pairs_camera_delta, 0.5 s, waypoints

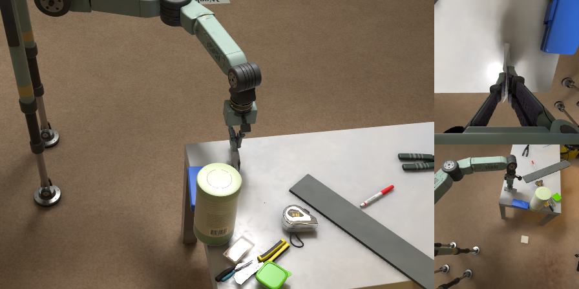R 55 -6 1804, -7 70 71, -98 8 -17, 2. Camera 1800, 7 -70 -71

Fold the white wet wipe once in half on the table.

position x=-21 y=+13 z=+9 rotation rx=+2.6 ry=+9.1 rz=-8.7 grip=+3
